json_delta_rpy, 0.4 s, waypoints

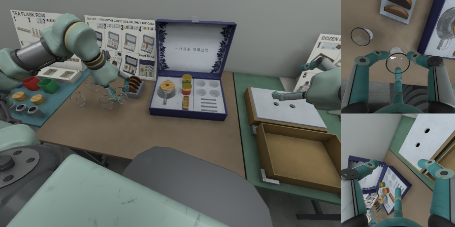R 513 -208 248, 77 13 -63, -62 -8 -78, 95, tips 0 -56 147, 49 28 147, -48 28 147. L 386 372 133, 18 -8 -98, 83 -53 19, 45, tips 0 30 146, 28 -16 146, -26 -14 146. Base. Head 22 52. Camera 93 29 518, 56 23 -79, 37 -93 0

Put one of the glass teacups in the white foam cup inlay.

{"right": {"position": {"x": 0.8, "y": -1.0, "z": -0.4}, "thumb": {"thumb_x": 0.0, "thumb_y": -0.3, "thumb_z": 0.6}, "index": {"index_x": -0.3, "index_y": -0.2, "index_z": 0.0}, "middle": {"middle_x": -0.3, "middle_y": 0.1, "middle_z": 0.0}}, "left": {"position": {"x": 74.9, "y": -144.1, "z": 35.8}, "rotation": {"roll": 0.0, "pitch": 0.2, "yaw": 0.0}, "grip": 0.21, "thumb": {"thumb_x": 0.0, "thumb_y": -8.8, "thumb_z": -2.7}, "index": {"index_x": -11.5, "index_y": 6.9, "index_z": -3.9}, "middle": {"middle_x": 11.1, "middle_y": 6.3, "middle_z": -4.1}}, "base": {"forward": 0.1, "left": 0.0, "turn_left": 0.0}, "head": {"pan": 0.1, "tilt": 0.0}}
